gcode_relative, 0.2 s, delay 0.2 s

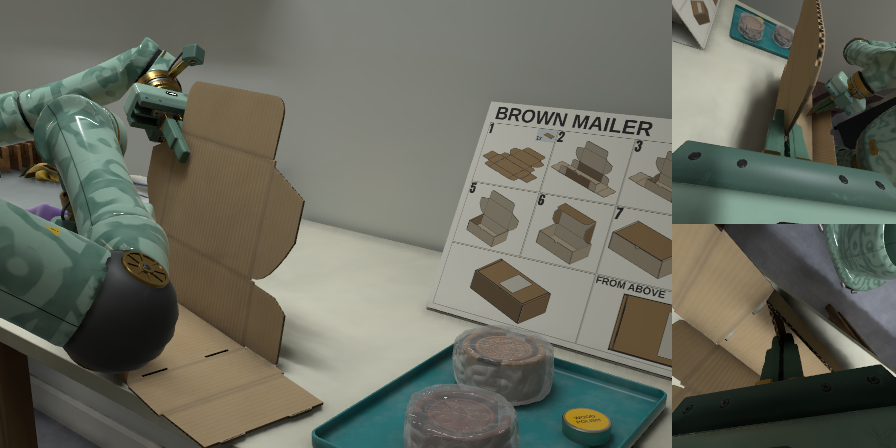R 406 -34 841, 13 2 -99, -93 34 -12, 2. L 555 165 978, -1 -88 -48, -95 -14 27, 3. Base. Camera 220 -890 1196, 46 84 -28, 88 -47 0

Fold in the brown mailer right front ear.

T1 G91 G1 X6.7 Y-2.9 Z-0.3 A0.7 B0.1 C-7.1 S0.0
T2 G91 G1 X0.0 Y0.0 Z0.0 A0.0 B0.0 C0.0 S0.0
